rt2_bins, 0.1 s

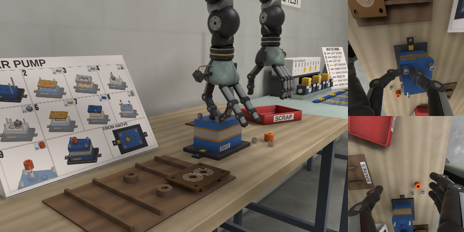R 414 -235 143, 0 0 -100, -100 1 0, 103, tips 0 -61 145, 23 59 147, 0 59 147, -23 59 147. L 416 52 114, 10 -10 -99, 98 -17 11, 9, tips 0 15 145, 23 -103 128, 0 -12 145, -23 -105 126. Base. Camera -32 737 287, 65 -73 -21, -75 -66 -1

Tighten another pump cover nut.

0 128 128 128 128 128 128 46 128 128 128 128 128 128 128 128 128 128 128 128 128 127 128 133 125 84 255 128 126 127 128 128 128 128 128 128 128 128 128 128 128 128
